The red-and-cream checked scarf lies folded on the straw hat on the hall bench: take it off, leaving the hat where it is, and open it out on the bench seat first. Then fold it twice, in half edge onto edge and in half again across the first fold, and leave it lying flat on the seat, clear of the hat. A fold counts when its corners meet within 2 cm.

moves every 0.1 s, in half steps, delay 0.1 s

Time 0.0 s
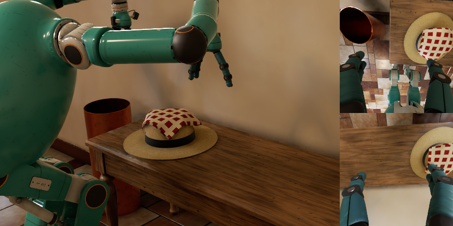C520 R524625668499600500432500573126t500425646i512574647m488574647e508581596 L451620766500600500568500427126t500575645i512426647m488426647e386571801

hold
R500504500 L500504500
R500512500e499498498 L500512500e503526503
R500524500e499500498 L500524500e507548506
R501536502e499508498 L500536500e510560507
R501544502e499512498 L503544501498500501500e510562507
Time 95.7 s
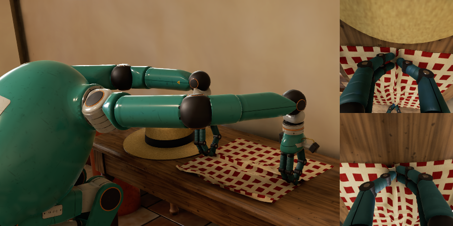C520 R578693625500600500427500432000t500492646i512507647m488507647e511625596 L522692685509598480573507568001t500508645i512489647m488490646e452637732

Rt500506500i500494500m500494500 Lt500495500i500505500m500504500
Rt500504499i500494499m500494499 Lt500495500i500505500m500505500
Rt500506497i500495498m500495498 Li500506500m500505500
Rt500511495i500491496m500492496 Li500506499m500506499
Rt500515493i500489495m500489495 Lt500498499i500507499m500507499
Ri500489495 Li500508499m500507499
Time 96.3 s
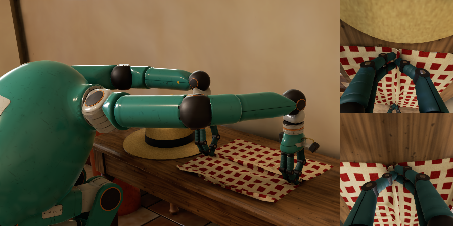C520 R578693625500600500427500432000t500494646i512504648m488505648e511625596 L522692685509598480573507568000t500505647i512491648m488493648e452637732

Lm500503499
Lt500495498i500503499m500504498
R502506499 Lt500490496i500506497m500507497
Lt500487494i500509496m500511496
Lt500485492i500511495m500513494
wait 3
R500502500t500508496i500494497m500494497
Rt500500498i500501498m500501498
Rt500491500i500508500m500508500
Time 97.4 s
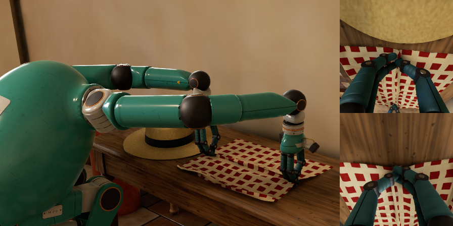C520 R578693625500600500427500432000t500498645i512502646m488502646e511625596 L522692685509598480573507568000t500505647i512493647m488495648e452637732

Rt500488501i500511500m500511500
Rt500488502m500510501
Rt500493501
hold
Rt500497500
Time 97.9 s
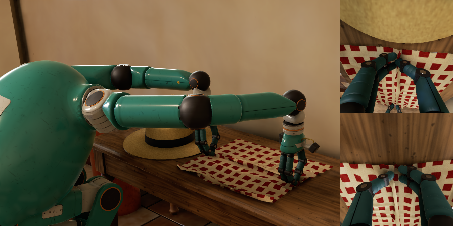C520 R578693625500600499427500432009t500486645i512513646m488513646e511625596 L522692685509598480573507568000t500505647i512493647m488495648e452637732

Rt500492500i500506500m500506500
Rt500488500i500508500m500508500
Rt500489500
Rt500492500
Rt500497500i500503500
Rt500501500i500500501m500499500
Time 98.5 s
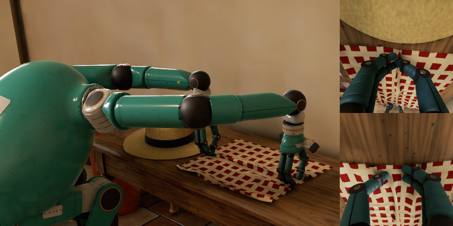C520 R578693625500600499427500432030t500474645i512520646m488520646e511625596 L522692685509598480573507568000t500505647i512493647m488495648e452637732

Rt500506499i500496499m500496499
Rt500510497i500493498m500493498
Rt500510497i500493498m500493498
Rt500499501i500504501m500504501
hold
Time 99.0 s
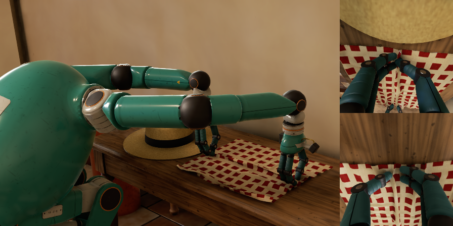C520 R578693625500600499427499432014t500483643i512514645m488514644e511625596 L522692685509598480573507568000t500505647i512493647m488495648e452637732

hold
Rt500498501
Ri500502501
Ri500502501
Ri500502501
hold
hold
hold
hold
Ri500502500
hold
hold
Ri500502501
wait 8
R498498501505500511500t500499500i500502501m500501500
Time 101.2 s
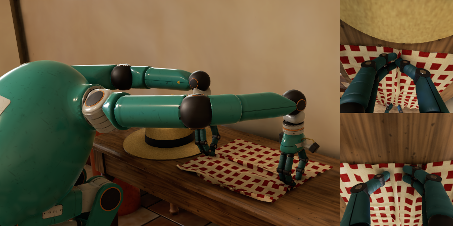C520 R578693625500600499427499432026t500478645i512521647m488520646e511625596 L522692685509598480573507568000t500505647i512493647m488495648e452637732

R497492503509500520500
R496490506512500521500
R496490506511500519500i500499499
R497494503508500512500
R501498502502500505500
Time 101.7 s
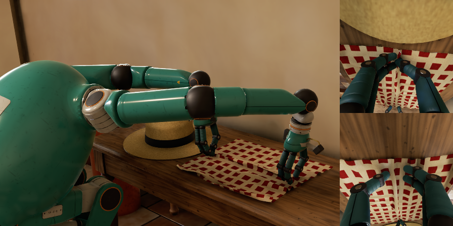C520 R577691626484598508427494432028t500477645i512522647m488521646e515621604 L522692685509598480573507568000t500505647i512493647m488495648e452637732

hold
hold
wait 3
R500504500
R500506500
R500508500
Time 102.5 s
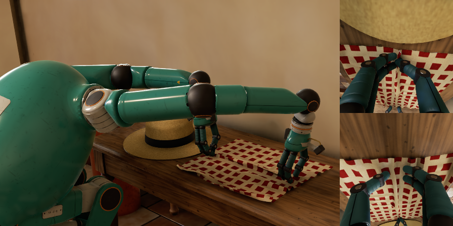C520 R577691626483598508427493432027t500477645i512521646m488521646e515621605 L522692685509598480573507568000t500505647i512493647m488494648e452637732

R501508502
R501508502
R500508500
R502506499
R500500500 L500500500500500500500
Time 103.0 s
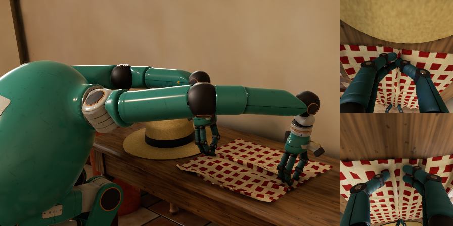C520 R577693626483598508427493432027t500477645i512521646m488521646e516621605 L522692685509598480573507568000t500505647i512493647m488494648e452637732

R500500500
hold
Rt500500501
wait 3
Rt500499500 Lt500489495i500508497m500510496
Lt500491497i500506498m500508497
R499502498502500499500
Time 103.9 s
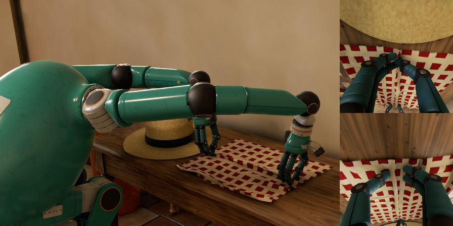C520 R577693626483598508427493432027t500478646i512521646m488521646e515621605 L522692685509598480573507568000t500505647i512493647m488494648e452637732

R499504498505500496500
R499504498506500493500 Lt500491496
hold
hold
hold
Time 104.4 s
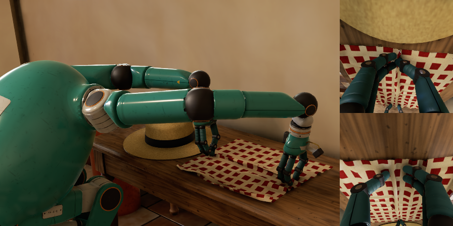C520 R577693626486598511427497432027t500477646i512521646m488521646e514622601 L522692685509598480573507568000t500505647i512493648m488494648e452637732

Ri500500501 Li500507497
R500504500
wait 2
Rt500505500i500496501m500496501
Ri500496500m500496500
Rt500505500i500495500m500495500
Rt500505500i500494500m500494500
Rt500505500
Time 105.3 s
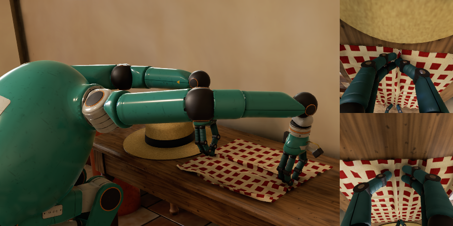C520 R577693626486598510427497432019t500482646i512519647m488517647e514622601 L522692685509598480573507568000t500505647i512493647m488494648e452637732

Rt500505500i500495500m500495500
Rt500505500i500495500m500494500
Rt500505500i500494500m500494500
Rt500505500m500494500
Rt500505500i500495500m500494500
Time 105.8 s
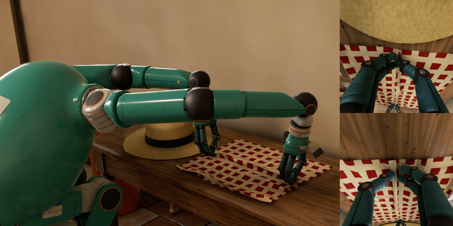C520 R577693626486598510427497432004t500490646i512514647m488508647e514622601 L522692685509598480573507568000t500505647i512493648m488494648e452637732

Rt500505500i500494500m500494500
Rt500505500m500494500
Rt500506500i500495500
Ri500494500m500496499
hold
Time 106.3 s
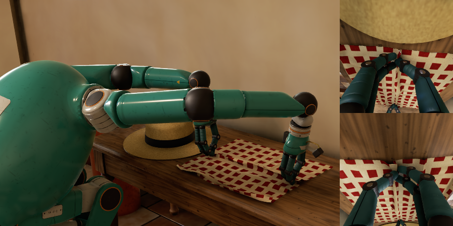C520 R577693626486598510427497432000t500496646i512510647m488503648e514622601 L522692685509598480573507568000t500505647i512493648m488494648e452637732

Ri500494500
Ri500493500
Ri500493499
Ri500492499
Rt500505498i500495498m500495498
Rt500509495i500492496m500492496
Rt500513493i500489495m500489495
Rt500513493i500489495
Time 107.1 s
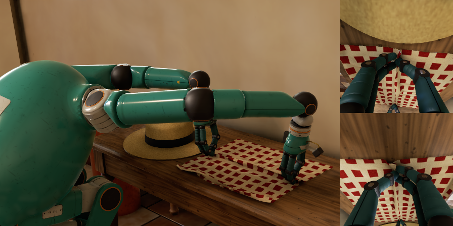C520 R577693626486598510427497432000t500498646i512507647m488502647e514622601 L522692685509598480573507568000t500505647i512493648m488494648e452637732

hold
hold
hold
R500486500 L502484499
R498466501 L502464499
R496452502 L501452497
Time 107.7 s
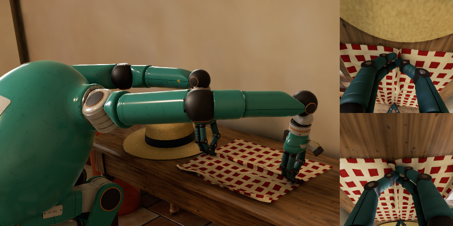C520 R577691626486598511427497432000t500498646i512507647m488502647e513623601 L522690685509598480573507568000t500505647i512493648m488494648e452636732

R499454503t500508496i500492497m500493497 L502456499
R501472502t500506498i500494498m500495498 L501474497
R500490500
L500498500
Rt500506497
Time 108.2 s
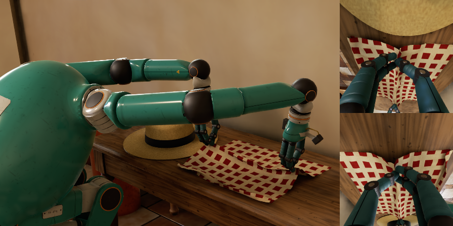C520 R576683626486598511427497432000t500498646i512506647m488502647e513623599 L523682685509598480573507568000t500505647i512493648m488494648e452631731

hold
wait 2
R500516500 L499518503
R502532499 L499534503
R504538498 L499540503
R501534497 L498536501
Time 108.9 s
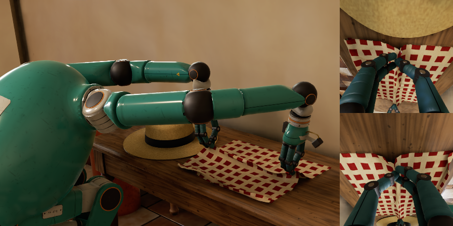C520 R576686626486598511427497432000t500498646i512506647m488502647e513623600 L522686685509598480573507568000t500505647i512493648m488494648e452633731

R501522497 L498522501
L500508500
hold
R500500500
Ri500495498
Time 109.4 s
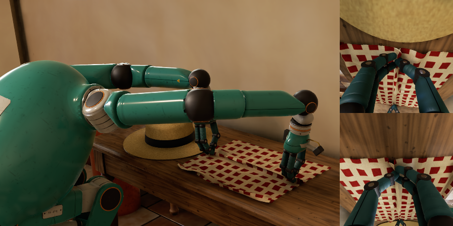C520 R577691626486598511427497432000t500498646i512506647m488502647e514623601 L522691685509598480573507568000t500505647i512493648m488494648e452636732

Rt500500498i500499498m500500498
Rt500488499i500508499m500511499
Rt500485499i500514499m500518500
Rt500485500i500514500m500516500
Rt500488500m500511500
hold
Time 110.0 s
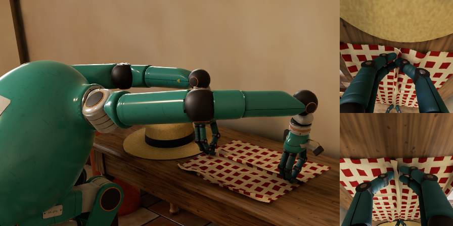C520 R577691626486598511427497432015t500485645i512517646m488516647e513623601 L522691685509598480573507568000t500505647i512493648m488494648e452636732

Rm500503500
hold
hold
R494500496m500501500
R490500493
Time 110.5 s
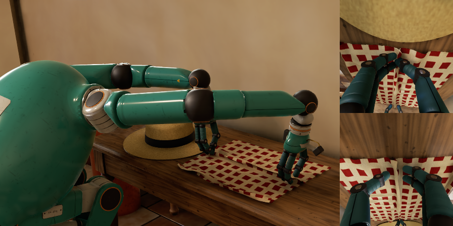C520 R577691626486598511427497432027t500478645i512521646m488521646e513623601 L522691685509598480573507568000t500505647i512493648m488494648e452636732

hold
R497500499 L500500500
hold
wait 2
R500502500
R500504500
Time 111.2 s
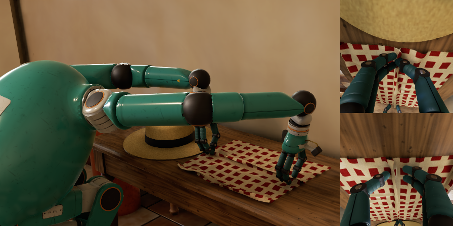C520 R575691625486598511427497432027t500478645i512521646m488521646e512624598 L522691685509598480573507568000t500505647i512493648m488494648e452636732

R500506500
R500506500
R500506500
R500506500
R500506500
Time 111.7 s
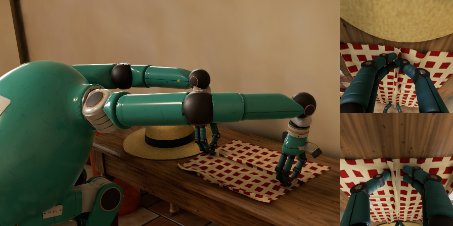C520 R575693625486598511427497432027t500478645i512521646m488521646e513624599 L522691685509598480573507568000t500505647i512493648m488494648e452636732

R500506500
R500500500
Ri500501501
hold
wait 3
R500502500497500503500
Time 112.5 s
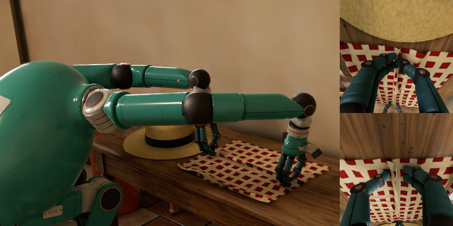C520 R575693625486598511427497432027t500478645i512521646m488521646e513624599 L522691685509598480573507568000t500505647i512493648m488494648e452636732

R501504502494500507500
Ri500501501
hold
Rt500499501
hold
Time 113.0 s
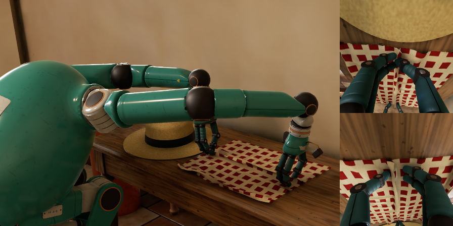C520 R576693625483598508427493432027t500478645i512521647m488521646e514622602 L522691685509598480573507568000t500505647i512493648m488494648e452636732

Rt500502501i500496500m500496500
Rt500504501i500494500m500495500
hold
R499504498t500505500i500494500m500495500
Rt500506500i500494500m500495500
Rt500506500i500494500m500495500
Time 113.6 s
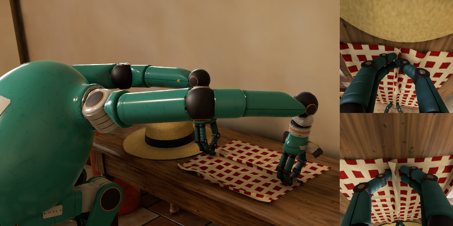C520 R576693625484598509427494432016t500482646i512515647m488516647e514622602 L522691685509598480573507568000t500505647i512493648m488494648e452636732

Rt500506500i500494500m500495500
Rt500506499i500494499m500495500
Rt500506499i500493499m500495500
Rt500505500m500495500
Rt500504500i500495500m500495500
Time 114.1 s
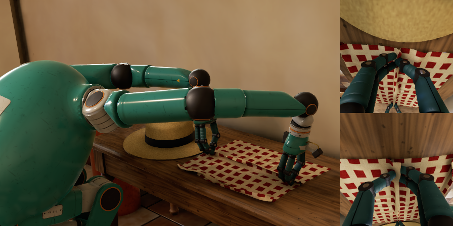C520 R575693625483598508427493432000t500491645i512509647m488509647e514622602 L522691685509598480573507568000t500505647i512493648m488494648e452636732

Rt500504500i500495500m500495500
Rt500506500m500494500
Ri500494499m500493499
Rt500502499
Ri500493499m500496498
Rt500508497i500495498m500493497
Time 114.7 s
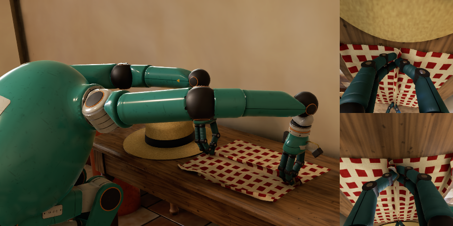C520 R576693625483598508427493432000t500494647i512506647m488505648e514622602 L522691685509598480573507568000t500505647i512493648m488494648e452636732

Rt500513495i500493497m500490496
Rt500516493i500491495m500488494
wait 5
R499472498 L502466499
R497440499 L504430498501500497500
R498422501503502497500t500513494i500491496m500489495 L504416498506500489500
R498422501505504496500i500490496m500488495 L503418501513500479500
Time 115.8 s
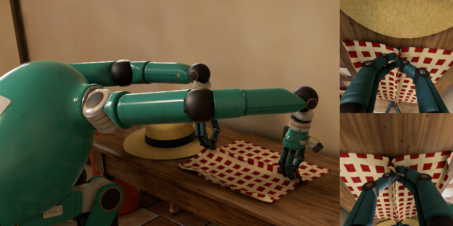C520 R575687625483598508427494432000t500494647i512506647m488505648e513623601 L523683685510598480573506568000t500505647i512493648m488494648e452632732

R497424499507504495500t500514493 L506422504515500474500
R497424497504504494500 L510422507513502470500
R495426498503510497500 L515426513509508470500
R496428500502516499500 L522430521503514468500
R496436500500518500500 L528438525501516467500
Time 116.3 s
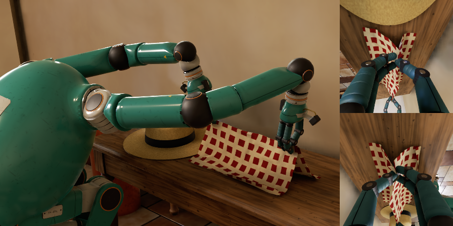C520 R575666625489598513424500436000t500494647i512506647m488505648e511624597 L525662687533594491573481566000t500505647i512493648m488494648e450619740

R494444501498518501500 L531444526501516467500
R494458501499518503500t500513494i500491496m500489495 L533458525503516472500
R494472501501518502500t500509496i500494497m500491496 L535474524507514475500
R493484499500518500500t500508497i500495498m500492497 L536486521509514476500
R493488499500518500500 L537488519511514475500
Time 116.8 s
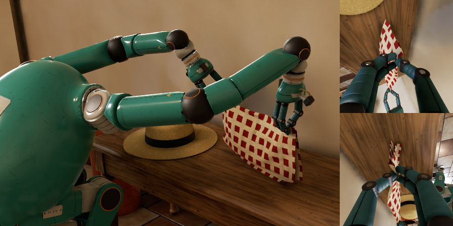C520 R573652625491598515413500451000t500494647i512507647m488506648e512623598 L535648694558581487573456553000t500505647i512493648m488494648e448616751

R494490501500518500500i500494498 L537490519511514475500
R493490499500518500500 L538492521509512476500
R493490499500518500500 L539494520509512476500
R494492501500520500500e497496493 L540494517511512475500
R494496501501522502500e488498488 L547496516514514476500
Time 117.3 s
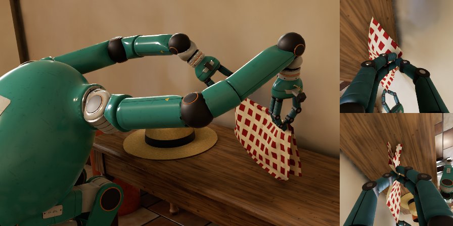C520 R572649625494598516406500465000t500494647i512507647m488506648e511624596 L545646699571569486567438540000t500505647i512493648m488494648e448617754

R491500500501524502500 L552500514518514477500
R491502500500526500500 L554504509521514478500
R491502500500526500500 L556504508521514478500
R491502500500526500500 L558502512520512476500t500490495i500508497m500510496
R493502499500524500500e486502484 L554504509519512478500t500489494i500509496m500510495
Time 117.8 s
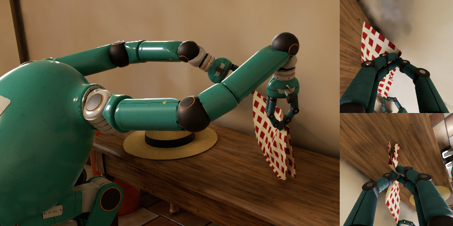C520 R570649625498598517401500487000t500494647i512507647m488506648e509626593 L559645703583555487556420520000t500505647i512493647m488494648e449621751

R496500500500514500500 L533502505511508486500t500488494i500510496m500511495
R497500499 Lt500487494m500512495
Lt500488494m500511495
Lt500491496i500507497m500508496
Li500506498m500508497
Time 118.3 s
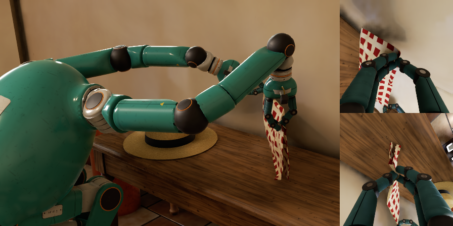C520 R568649625500598517400500499000t500494647i512507647m488506648e507626590 L567646704587547486548413510000t500505647i512493647m488494648e450623747

hold
hold
hold
hold
hold
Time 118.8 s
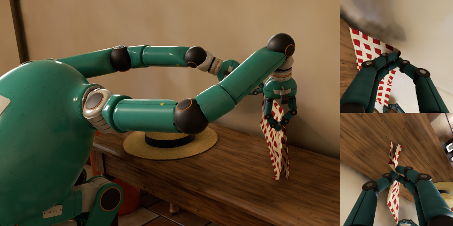C520 R568649625500598517400500498000t500494647i512507647m488506648e507626590 L567646704587547486548413510000t500505647i512493648m488494648e450623747

hold
hold
hold
hold
hold
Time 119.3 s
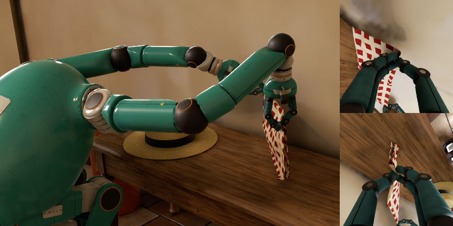C520 R568649625500598517400500498000t500494647i512507647m488506648e507626590 L567646704587547486548413510000t500505647i512493648m488494648e450623747

hold
hold
hold
hold
hold
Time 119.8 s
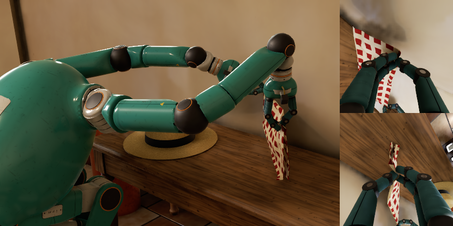C520 R568649625500598517400500498000t500494647i512507647m488506648e507626590 L567646704587547486548413510000t500505647i512493648m488494648e450623747

hold
R474500501500498500500e486504482 L473500499500498511500
R450502500500496500500e469506464 L445500498499498522500
R438500499500494500500e459504457 L430496500499496527500i500507497
R438500499501492502500t500509495m500491496e458498460 L430498500499496527500t500490495i500508497m500509496
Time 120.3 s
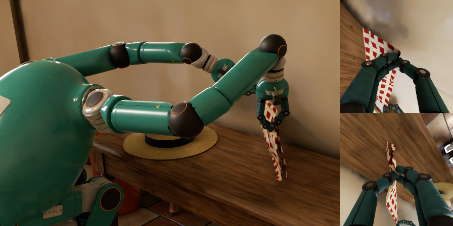C520 R561649625500599517400500496000t500494647i512507647m488506648e504627587 L559646704582555487557418511000t500505647i512493648m488494648e449621750

R438500499501492502500t500510495i500493497m500490496e460496463 L432500500498496529500t500489494i500509496m500510495
R439500501501494502500t500512494i500492496m500490495e455490463 L435498501498498529500t500488494m500511495
R441500500t500511495i500493497m500491496e457488467 L435498501501498526500t500486494i500510496m500512495
R444500501t500512495i500492497m500490496e458490470 L436500500502500525500t500485493i500511495
R445500500t500508497i500495498m500492497e457486473 L440500498502500525500
